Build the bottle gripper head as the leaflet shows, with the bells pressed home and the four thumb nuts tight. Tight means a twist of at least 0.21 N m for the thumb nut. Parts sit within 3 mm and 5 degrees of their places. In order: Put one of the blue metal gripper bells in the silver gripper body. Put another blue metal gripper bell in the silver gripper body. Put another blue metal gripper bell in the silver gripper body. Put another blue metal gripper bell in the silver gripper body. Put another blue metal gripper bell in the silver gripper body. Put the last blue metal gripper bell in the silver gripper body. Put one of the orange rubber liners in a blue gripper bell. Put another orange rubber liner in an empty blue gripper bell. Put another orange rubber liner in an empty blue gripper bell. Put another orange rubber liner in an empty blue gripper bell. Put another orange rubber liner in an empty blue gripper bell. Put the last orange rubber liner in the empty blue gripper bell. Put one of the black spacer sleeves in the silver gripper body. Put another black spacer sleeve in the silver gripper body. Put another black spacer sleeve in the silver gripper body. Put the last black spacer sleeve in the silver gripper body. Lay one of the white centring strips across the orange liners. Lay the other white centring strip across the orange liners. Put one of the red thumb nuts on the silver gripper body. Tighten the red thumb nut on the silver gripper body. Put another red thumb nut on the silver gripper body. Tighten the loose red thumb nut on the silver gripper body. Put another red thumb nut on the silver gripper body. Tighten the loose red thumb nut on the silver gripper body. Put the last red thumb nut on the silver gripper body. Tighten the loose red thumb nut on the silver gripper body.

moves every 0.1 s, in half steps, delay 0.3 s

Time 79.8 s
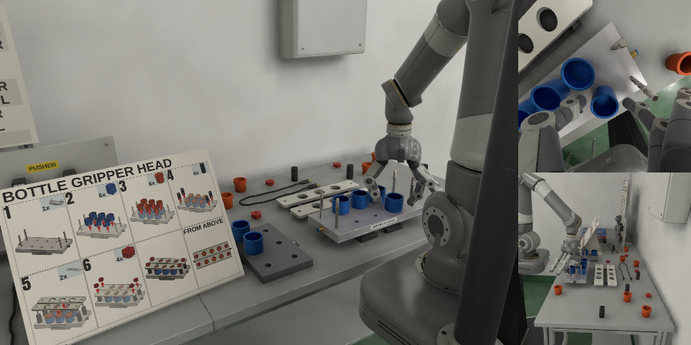C521 R588604483502600499598498480063t500456676i530621661m500542678r470621660e591481401

R500498500r500504496
R500494500i500503497
R500488500i500507494r500502498
R497476500r500504496
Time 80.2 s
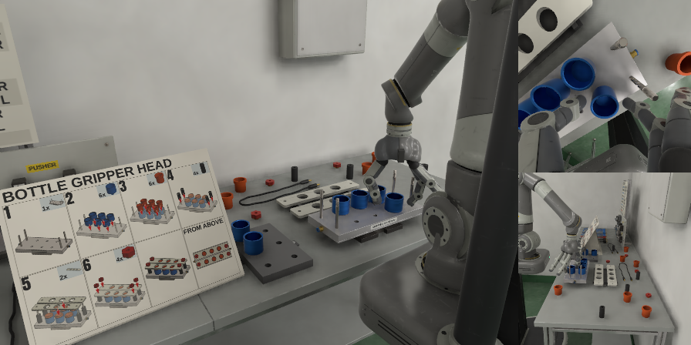C521 R588604483502600499598498480063t500456676i530618662m500542678r470624658e591481401

R494464501i500508493
R492450501i500503497
R487440497r500503497
R473440492
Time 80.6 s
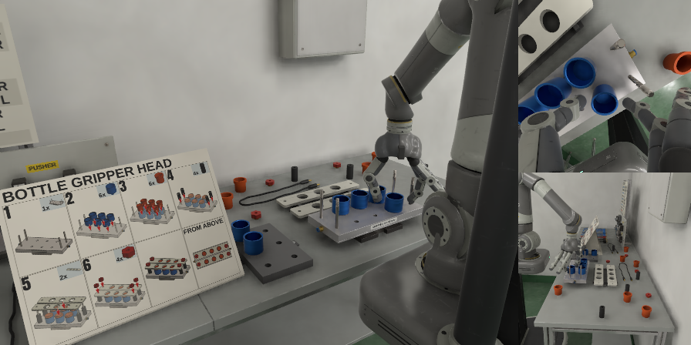C521 R587600483502600499598498480063t500456676i530623658m500542678r470622659e592481398

R457444490r500503497
R437460487
R424478484
R415488479r500503497
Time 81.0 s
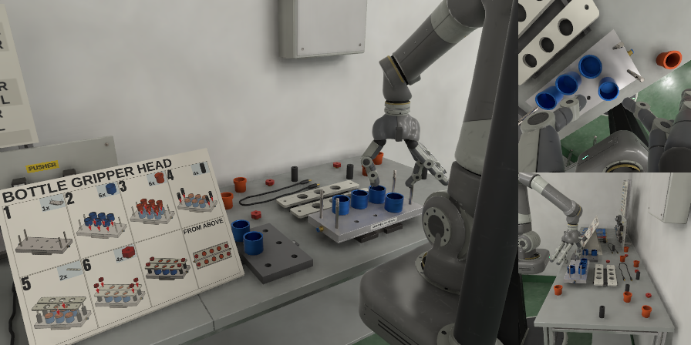C521 R583588481502600499598498480063t500456676i530625657m500542678r470621660e593482390

R412490477
R410492473499502502500
R408494472499502504500r500503497
R408496472498502506500
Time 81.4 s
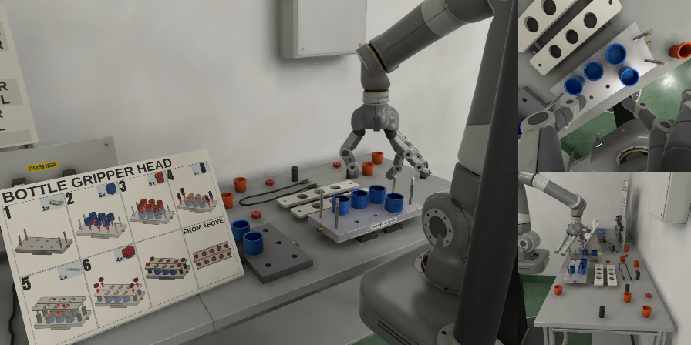C521 R566583477503600499598497480063t500456676i530625657m500542678r470620661e593482389

R410498473497504508500r500503497
R411500474497506510500r500503497
R414504471496508512500r500503497
R415502469496508512500r500503497
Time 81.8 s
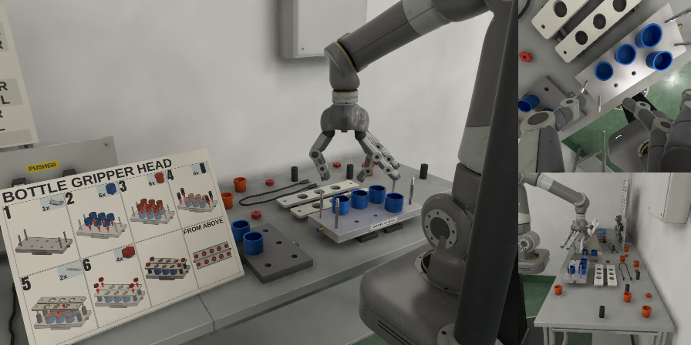C521 R545581471501600498597499478063t500456676i530625657m500542678r470619662e592482392

R415502469497506510500
R417508466498506509500r500505496
R421518464497504508500
R427530466498502506500r500506495
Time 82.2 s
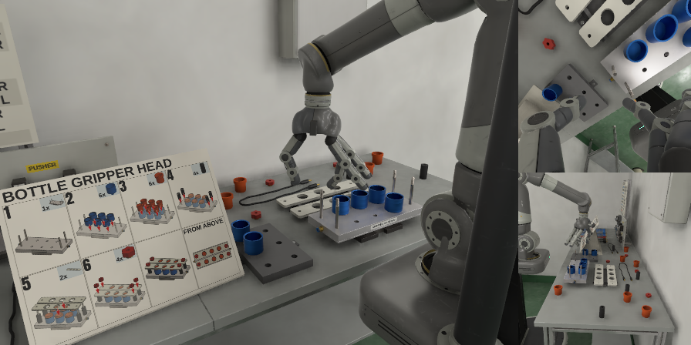C521 R526582464494600496596505472063t500456676i530625657m500542678r470616664e589481395

R430538469r500505496
R433544469r500504496
R438550469
R451554475
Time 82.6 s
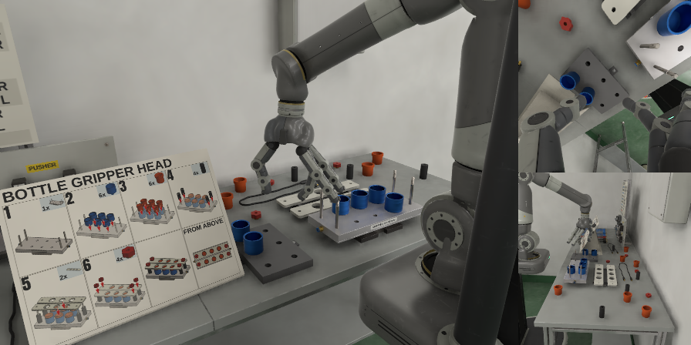C521 R509586457490599494595508469063t500456676i530625657m500542678r470621660e584481402

R466554481
R480554490
R490550497
R494542501
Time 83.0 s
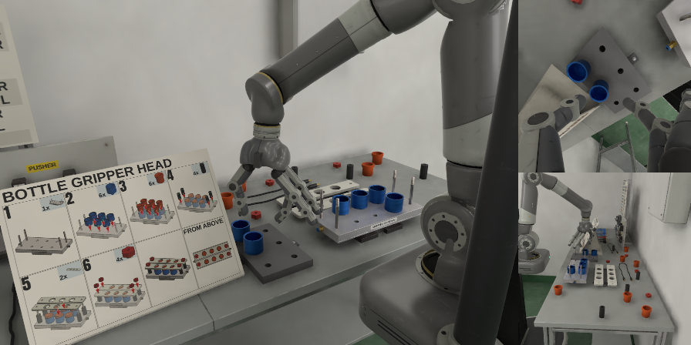C521 R497597450490599494595508470063t500456676i530625657m500542678r470624657e577482410

R498534499
R500526497
R498518499
R500512500
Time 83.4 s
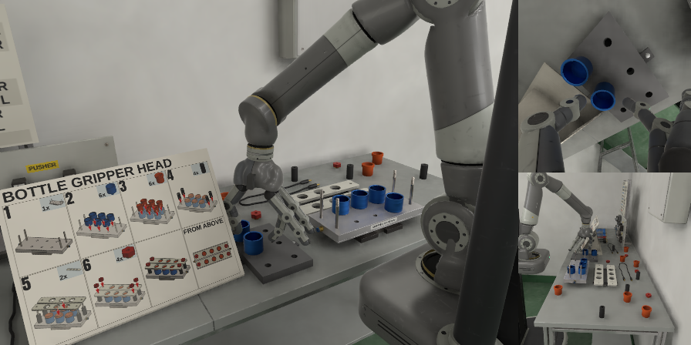C521 R494608449490599494595508470063t500456676i530625657m500542678r470624657e573484415

R500508500
R500504500
hold
hold
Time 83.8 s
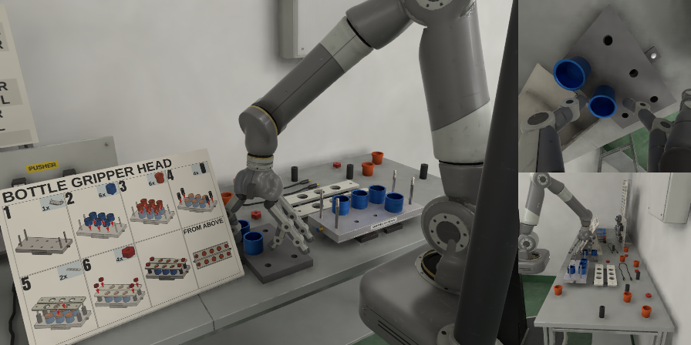C521 R494611449489599494595508470063t500456676i530625657m500542678r470624657e572484417

R500500500t500504500m500495500
Rt500505500
Rm500495500
Rt500505500m500495500
Rt500505500m500494500
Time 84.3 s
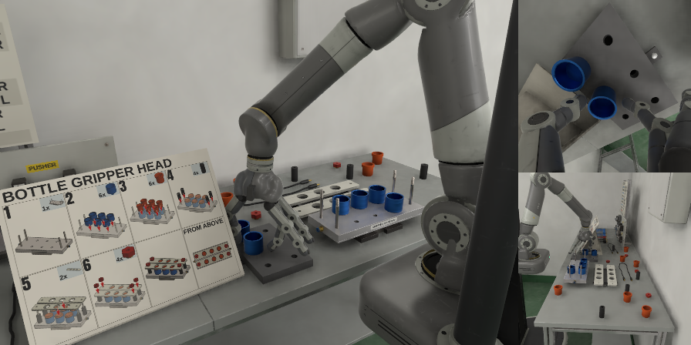C521 R494612449489599494595509470058t500458676i530625657m500539678r470624657e572484417

Rt500505500m500494500
Rt500505500m500494500
Rt500505500m500494500
Rt500499500m500499500
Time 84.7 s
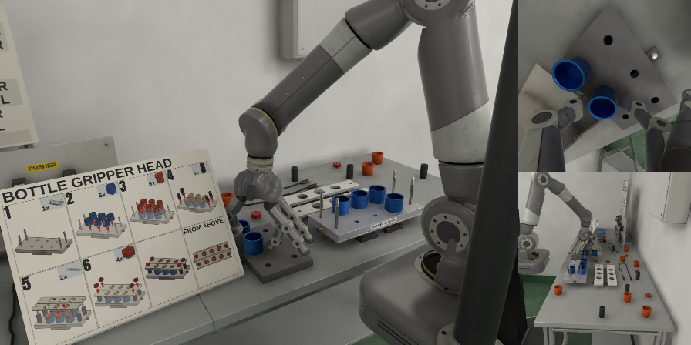C521 R494612449489599494595509470047t500463676i530625657m500533678r470624657e572484417

Rt500510498i500497503m500483495r500497503
Rt500521493i500493506m500467487r500493506
Rt500531489i500493506m500457479r500493506
Ri500492506r500492506
Rt500530489i500492506m500457479r500492506
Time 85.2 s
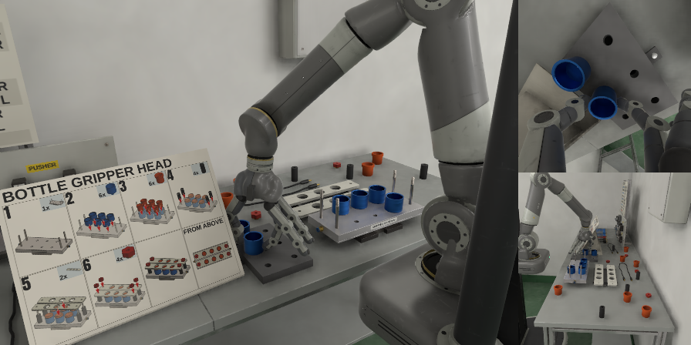C521 R494612449489599494595509470039t500466675i530621661m500529678r470620661e572484417

Ri500492506r500492506
Ri500492505m500456479r500492505
Ri500492505r500492505
Ri500492505r500492505
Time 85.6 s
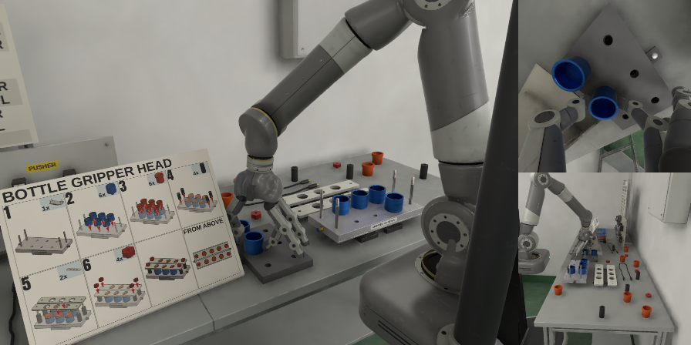C521 R494612449489599494595509470038t500467675i530613667m500529678r470612667e572484417

R500496500i500492505r500492505
R500490500
R503484500
R503476500
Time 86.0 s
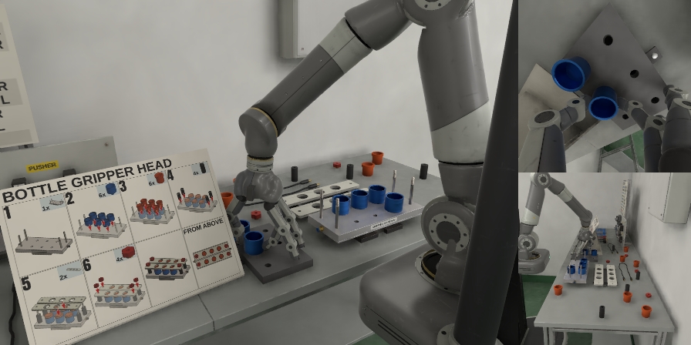C521 R494612449489599494595509470038t500467675i530603673m500529678r470602673e572484417

R504462501
R508450503
R514436508
R524428511
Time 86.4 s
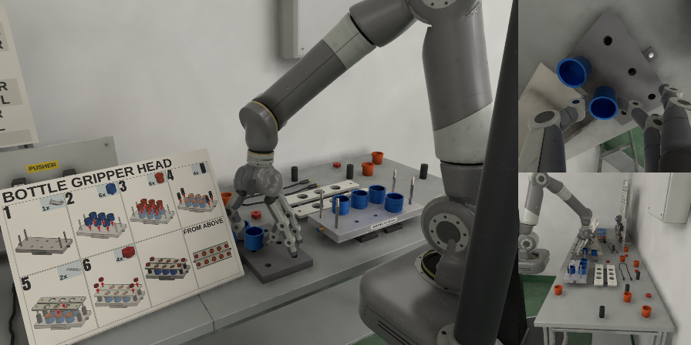C521 R494606449489599494595509469038t500467675i530600675m500529678r470599675e575483414

R538432517
R550438524
R562446528
R574454529
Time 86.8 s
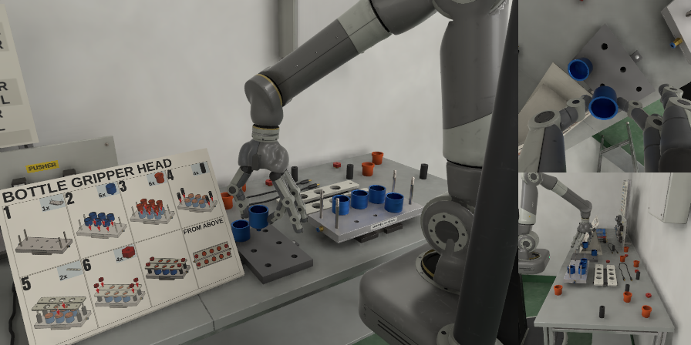C521 R500591451489599495595509469038t500467675i530600675m500529678r470599675e582482405

R581460533
R584466535
R585474538
R585482541
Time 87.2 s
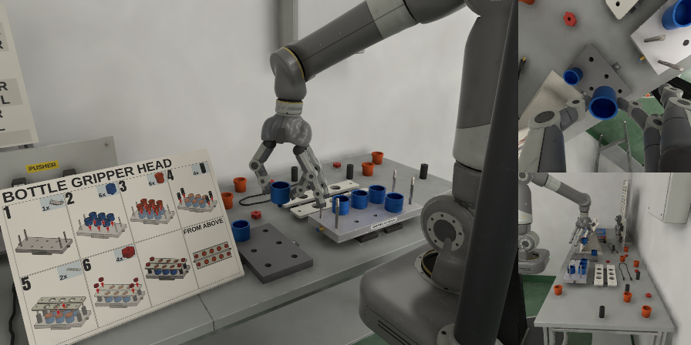C521 R517580459488599495595509470038t500467675i530599675m500529678r470599675e589481395

R586490546
R587496547
R587504545500498497500
R585510538
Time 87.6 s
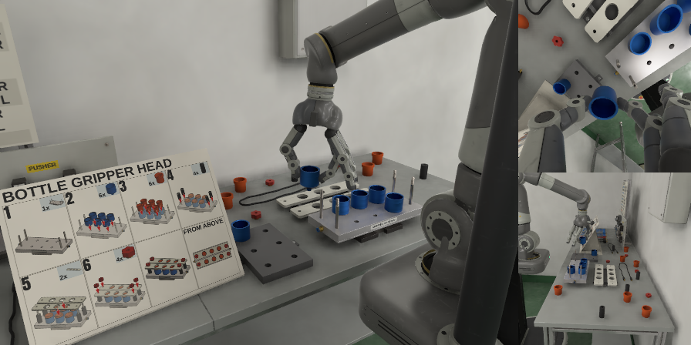C521 R533576467488599495595510470038t500467675i530599675m500529678r470599675e593482390

R583518527
R582524518
R581532507
R576540500
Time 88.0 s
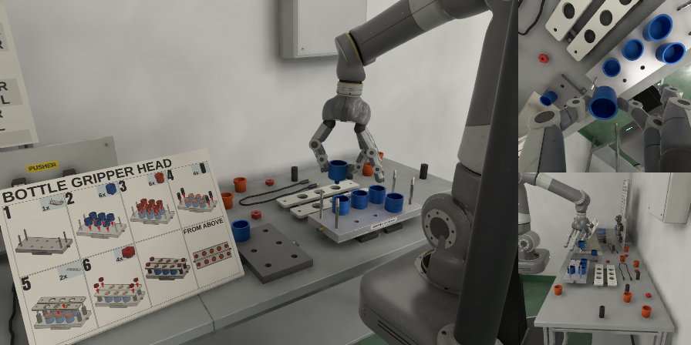C521 R555579475489599494595509471038t500467675i530599675m500529678r470599675e593482390

R564542496
R548540497
R531542499
R520544500
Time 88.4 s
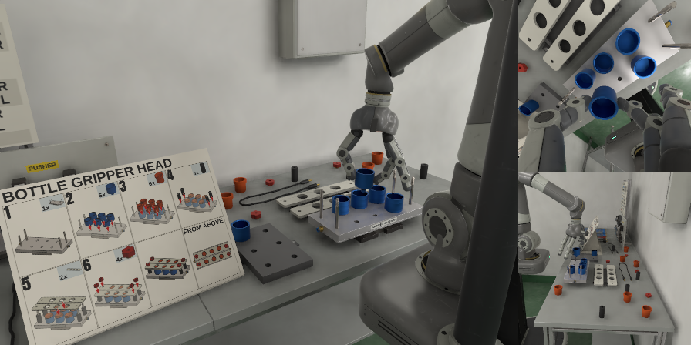C521 R569587476489599494595509471038t500467675i530599675m500529678r470599675e594482390

R512540501500500500500
R507532501
R504522498
R500514497
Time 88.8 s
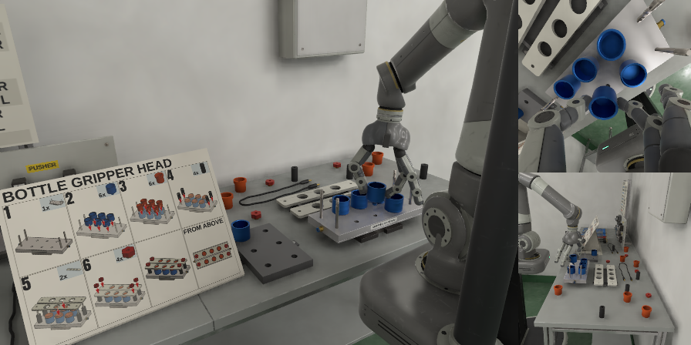C521 R574596476489599494595509471038t500467675i530599675m500529678r470599675e593482393

hold
hold
hold
R500502500501500498500
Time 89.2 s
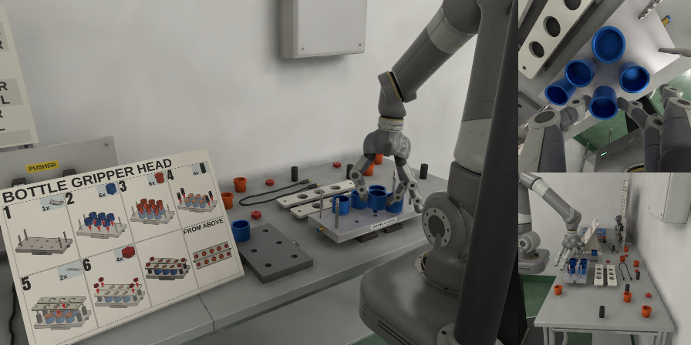C521 R574600475489599494595509471038t500467675i530599675m500529678r470599675e592481395

R500504500501502496500
R498506499499504494500
R498510499499504494500
R500512500500504497500
R503510500
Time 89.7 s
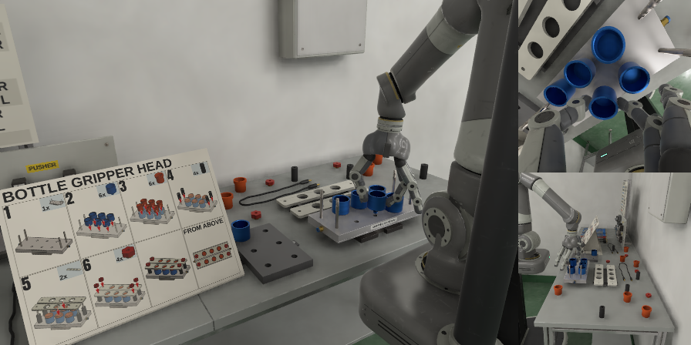C521 R574600475491599495595507470038t500467675i530599675m500529678r470599675e592481395

R503510500
R501512498
R501510498
R501508498
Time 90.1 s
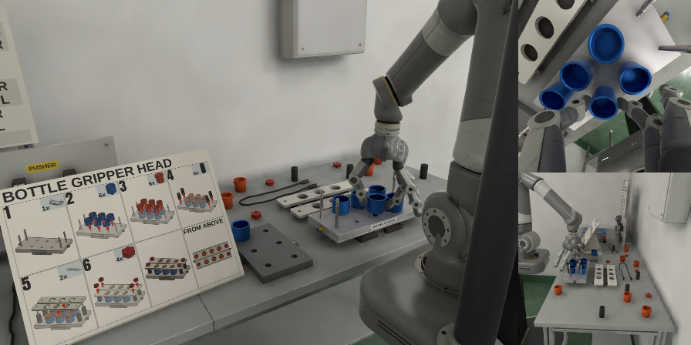C521 R574603475492600494594505467038t500467675i530599675m500529678r470599675e592481397

hold
hold
R503504500
R503508500
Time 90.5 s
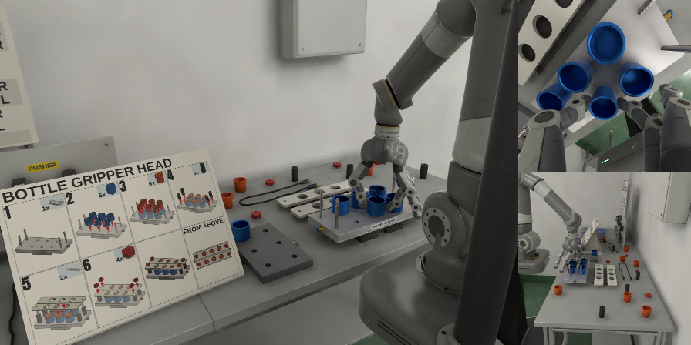C521 R574604475492600495594506467038t500467675i530599675m500529678r470599675e591481397

R503512500
R503514500
R503516500
R503518500500500497500
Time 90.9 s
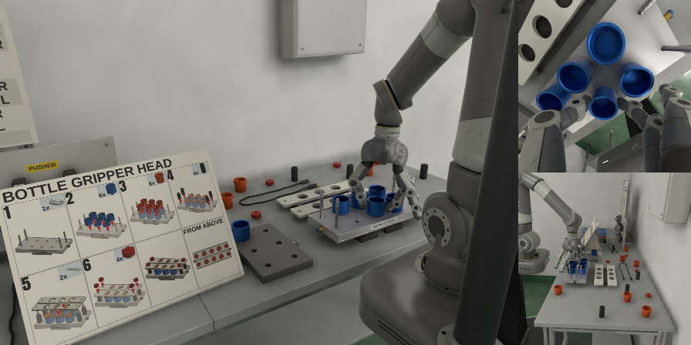C521 R574604475492600495594506467038t500467675i530599675m500529678r470599675e591481398

R503518500
R503520500
R503522500
R503524500
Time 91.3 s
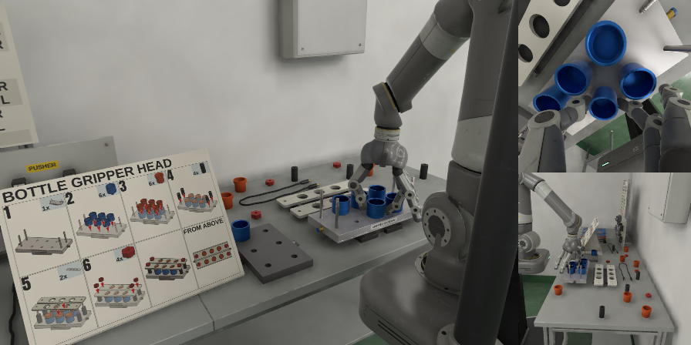C521 R574606475493600495594505467038t500467675i530599675m500529678r470599675e591481399

hold
hold
R503518500
R501514498
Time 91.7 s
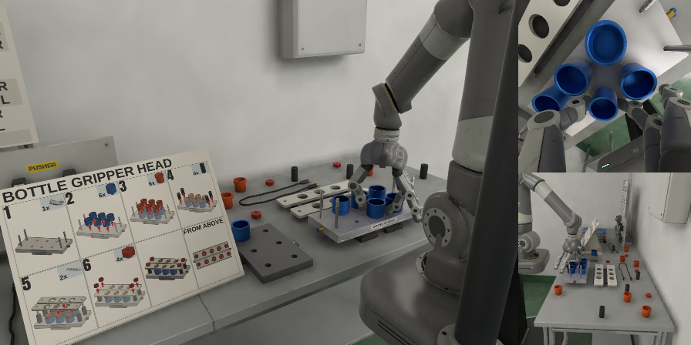C521 R574606475493600495594505467038t500467675i530599675m500528677r470599675e591481399

R501508498
R502502501
R502498501
R502494501
hold
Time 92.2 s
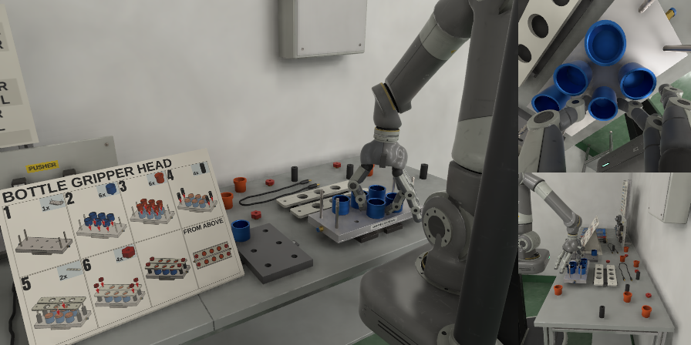C521 R574606475493600495594505467038t500466675i530599675m500528677r470599675e591481399

hold
Rt500523493m500467486
Rt500508498m500488497
Rt500499500m500501500
Rt500498500m500502500
Rt500497500m500503500
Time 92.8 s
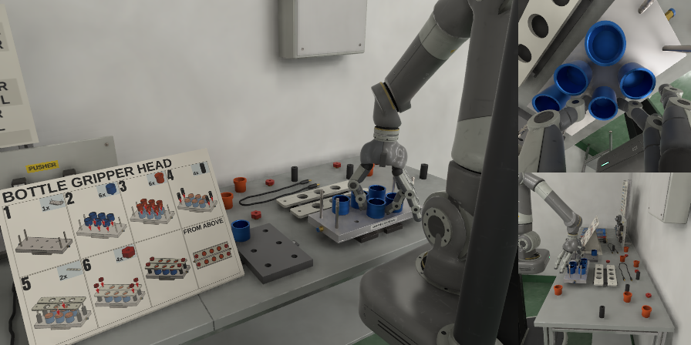C521 R574606475493600494594504467039t500466675i530599675m500528677r470599675e591481398

Rt500497500m500503500
Rt500491500i500512493m500509500r500512492
Rt500493500i500515491r500519488
Rt500497500i500514491r500519487
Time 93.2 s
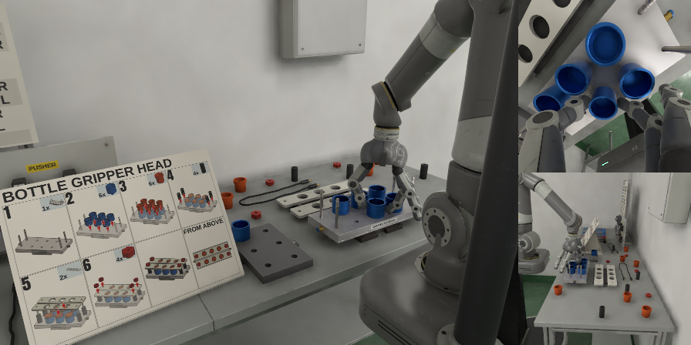C521 R574605476493600495594505467045t500463675i530599675m500532678r470599675e591481398

Ri500509493r500514490
Ri500506495
Ri500505496r500505496
Ri500506495r500503497
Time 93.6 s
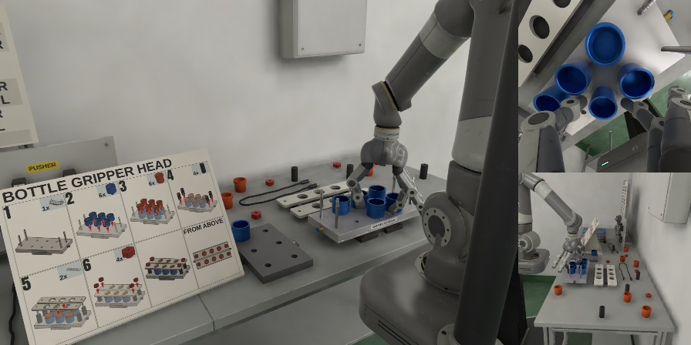C521 R574605476493600495594505467059t500457675i530614666m500540678r470618663e591481398

Rr500502498
Ri500505496r500502498
Ri500505496r500504496
R500494497i500505496
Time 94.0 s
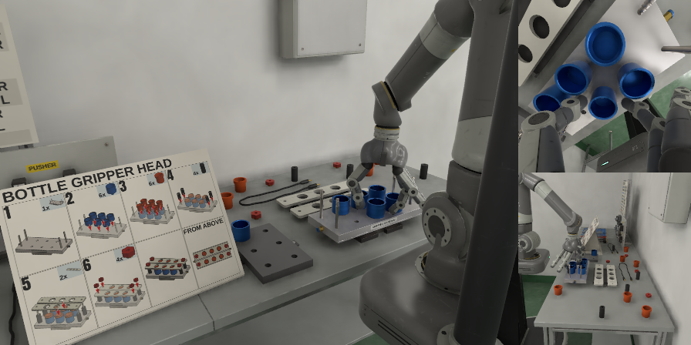C521 R574605475493600495594505467059t500458675i530618663m500540678r470622659e591481398

R500486497i500503497r500504496
R498474499r500503497
R499460502
R495446504
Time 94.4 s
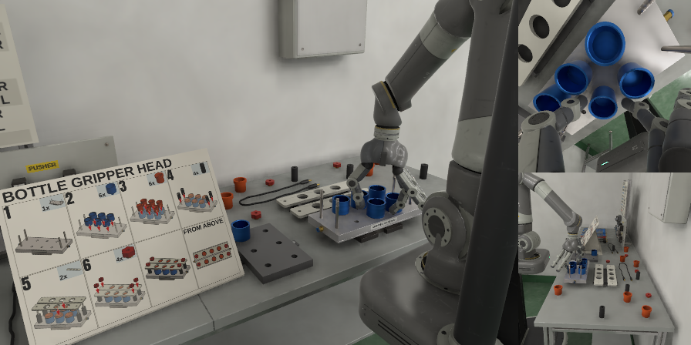C521 R574604475493600495594505467059t500458675i530623659m500540678r470622660e592481397

R488438503
R472438504r500503497
R456444501
R438458498
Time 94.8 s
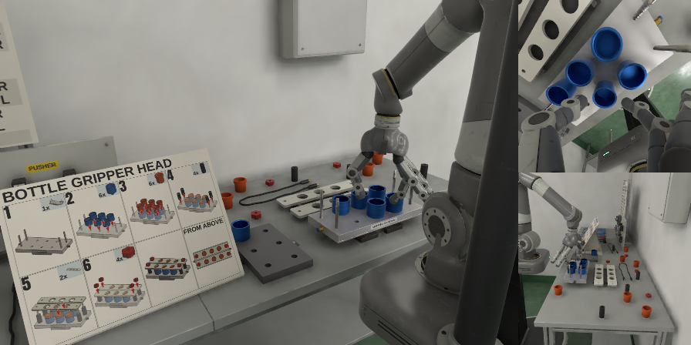C521 R573594475493600495594505467059t500458675i530624657m500540678r470621660e593482391

R422472496r500503497
R411486497499500502500
R402494500498502503500r500503497
R400498501499504504500r500503497
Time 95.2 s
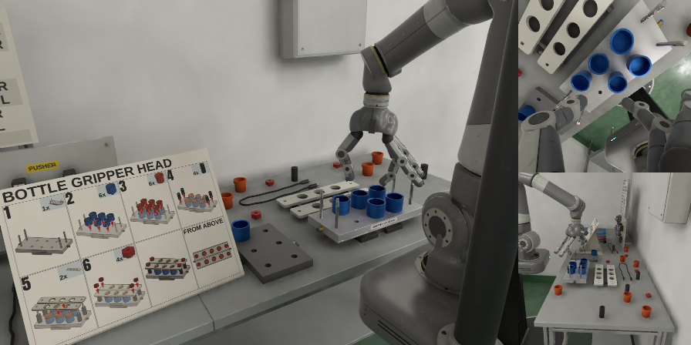C521 R562583475494600495594504467059t500458675i530624657m500540678r470620661e593482390

R399498503499504504500r500503497
R402498502498504506500r500503497
R402500502499506507500
R404502504499506507500r500505496
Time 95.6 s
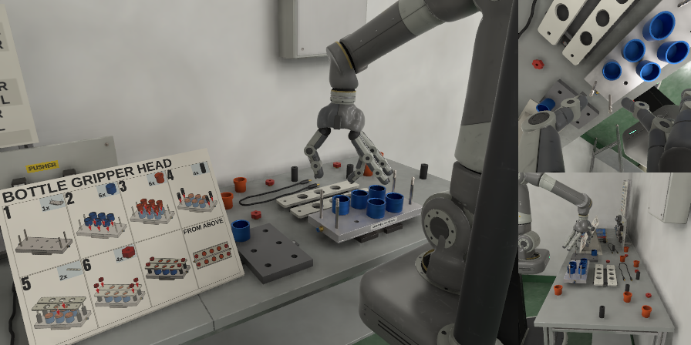C521 R541582475492600494594505465059t500458675i530624657m500540678r470617663e589481398

R406504503498506506500
R410512499498504506500r500506495
R415520489501502506500r500505496
R422530480502502504500r500504496
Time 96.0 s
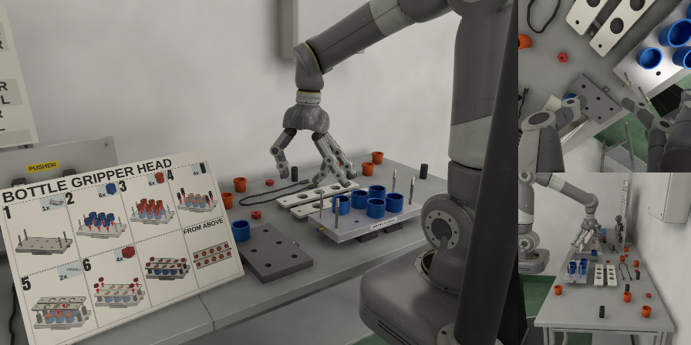C521 R519582475489599493592508461059t500458675i530624657m500540678r470617663e583482408

R430538473500502503500
R439544471
R446546471
R456550478
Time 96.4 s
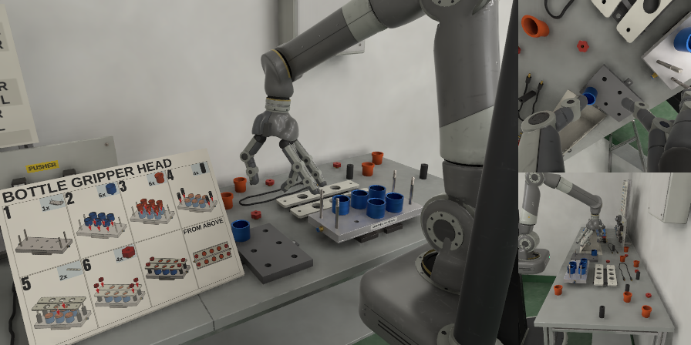C521 R499588471487599492591509459059t500458675i530624657m500540678r470623658e577483416

R464552487
R478552493
R488550493
R495544494
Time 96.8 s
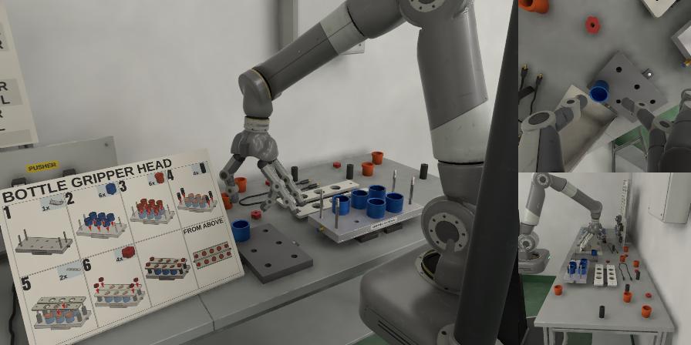C521 R489597467487599492591509459059t500458675i530624657m500540678r470624657e570486422

R495536496
R498528499
R498520499
R500512497
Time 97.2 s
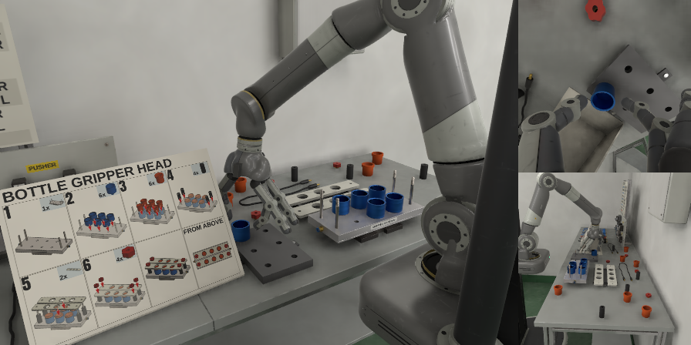C521 R486608465486599493591509459059t500458675i530624657m500540678r470624657e566487425

R498508499
hold
R500500500
hold
